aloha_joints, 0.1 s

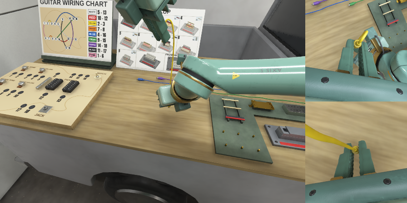R joints 113 16 -102 103 -135 74 -132, 554 38 76, 51 27 -82, 47 -88 0, 11. L joints 129 35 -84 103 124 -92 66, 536 70 293, 47 -34 -81, -57 -82 1, 10. Torso joints 247. Base. Head 12 42. Camera 188 17 407, 73 15 -67, 21 -98 0
[2.254, 0.604, -1.457, 1.796, 2.158, -1.605, 1.145, 0.09, 1.967, 0.272, -1.777, 1.797, -2.363, 1.296, -2.307, 0.10, 0.247, 0.000, 0.000, 0.000, 0.208, 0.734]

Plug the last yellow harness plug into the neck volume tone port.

[2.254, 0.604, -1.457, 1.796, 2.158, -1.605, 1.145, 0.00, 1.971, 0.300, -1.775, 1.813, -2.351, 1.278, -2.335, 0.00, 0.247, 0.000, 0.000, 0.000, 0.208, 0.734]
